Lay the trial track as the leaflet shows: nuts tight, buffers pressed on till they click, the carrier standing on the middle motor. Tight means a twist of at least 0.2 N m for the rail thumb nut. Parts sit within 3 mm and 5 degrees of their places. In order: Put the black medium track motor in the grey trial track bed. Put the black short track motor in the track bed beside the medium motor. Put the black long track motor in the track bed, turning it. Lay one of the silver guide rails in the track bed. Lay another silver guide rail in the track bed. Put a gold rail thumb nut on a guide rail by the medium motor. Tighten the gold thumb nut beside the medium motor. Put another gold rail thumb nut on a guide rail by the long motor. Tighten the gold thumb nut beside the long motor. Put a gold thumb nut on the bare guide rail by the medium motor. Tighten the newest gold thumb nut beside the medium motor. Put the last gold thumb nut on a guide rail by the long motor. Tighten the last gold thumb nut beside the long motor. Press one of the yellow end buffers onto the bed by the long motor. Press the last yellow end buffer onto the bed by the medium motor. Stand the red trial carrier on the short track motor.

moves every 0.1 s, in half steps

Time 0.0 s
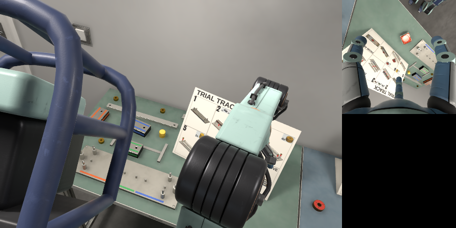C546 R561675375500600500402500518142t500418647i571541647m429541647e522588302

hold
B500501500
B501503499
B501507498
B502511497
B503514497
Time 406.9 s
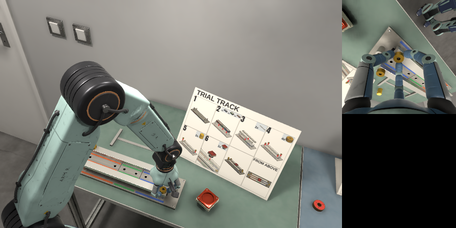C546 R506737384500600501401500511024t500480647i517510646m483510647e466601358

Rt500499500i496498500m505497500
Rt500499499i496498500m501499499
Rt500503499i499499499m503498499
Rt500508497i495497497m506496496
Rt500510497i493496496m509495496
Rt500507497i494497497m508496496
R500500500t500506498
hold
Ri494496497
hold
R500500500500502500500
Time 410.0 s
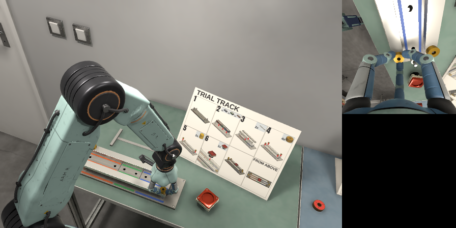C546 R506737384500600501591499541019t500483646i516507646m486511647e466601358

R499500498500580500500i488500495m507488495
R497500499500576500500t500508497i490498496
R498500501500558500500m505487495
R498500501500538500500
R500500500500492500500
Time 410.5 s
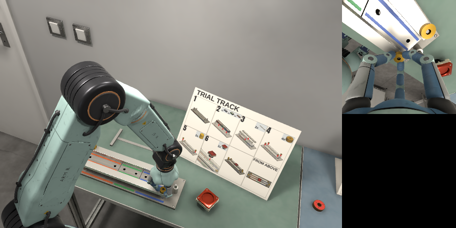C546 R506737384500600501599500484018t500483647i515508646m488512646e466601358

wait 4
Rt500510495i487497494m507484493
Rt500517491i479492488m515479487
Rt500523487i472487481m522475480
hold
Rm522475480
hold
hold
R497500499500508500500
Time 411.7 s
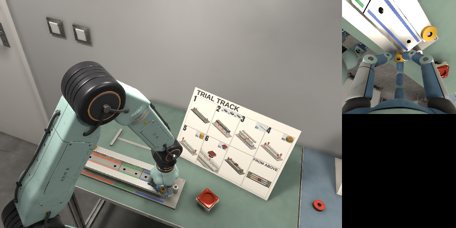C546 R506737384500600501600500494016t500483646i513508645m488510646e466601358

R497500499500516500500m521474480
R497500499500520500500
R498500501500520500500
R498500501500520500500
R498500501500520500500i473489483m520473480
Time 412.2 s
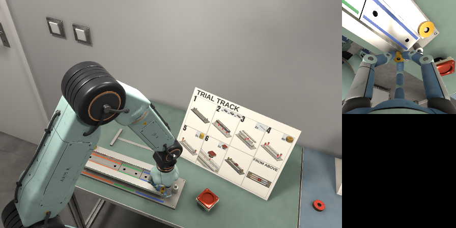C546 R506737384500600500598500479016t500483646i514508645m488511646e466601358

R498500501500516500500
R498500501500512500500
R498500501500508500500
R498500501500508500500m519471479
R498500501500510500500
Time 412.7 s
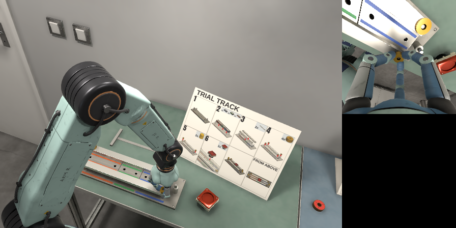C546 R506737384500600500595500470016t500483646i514507646m489511646e466601358

R498500501500510500500
R500500500500498500500
Rt501523487i473491483
hold
Rt501524486m518470479
hold
Rt501516492i482493490m513479488
Rt500504498i495498498m503495498
Rt500498500i501501500m499501500
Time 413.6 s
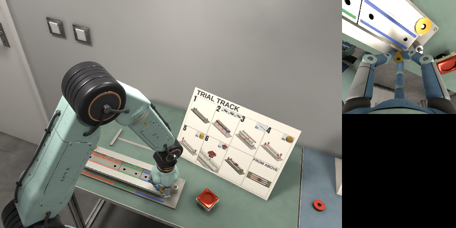C546 R506737384500600501595500470017t500482647i514507646m488511646e466601358

R498500501t500497500i503502500m497502500
Rt500494500i505504500m493503500
Rt500491500i508506500m488503500
Rt500493500m489502500
Rt500495500i504503501m494500500
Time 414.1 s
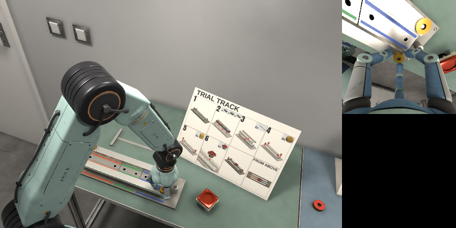C546 R506737384500600500595500469037t500473647i522513646m478515646e466601358

Rt500499500
Rt500501500
Rm501499500
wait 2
R500496500
R500490500
R500484500
